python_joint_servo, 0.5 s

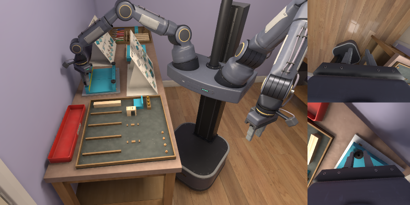R joints 28 52 -18 58 -2 58 -35, 513 -546 80, 0 0 -100, -3 -100 0, 28. L joints 26 20 3 113 -29 42 -118, 378 370 141, 0 0 -100, 91 -42 0, 39. Torso joints 586. Base. Camera 1025 400 713, -61 -50 -62, -64 77 0
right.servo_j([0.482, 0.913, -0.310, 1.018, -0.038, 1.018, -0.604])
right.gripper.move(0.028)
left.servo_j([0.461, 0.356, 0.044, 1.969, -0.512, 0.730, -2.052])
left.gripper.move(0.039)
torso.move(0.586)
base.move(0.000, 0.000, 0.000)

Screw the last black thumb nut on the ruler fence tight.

right.servo_j([0.390, 0.948, -0.524, 1.013, 0.173, 1.028, 0.378])
right.gripper.move(0.020)
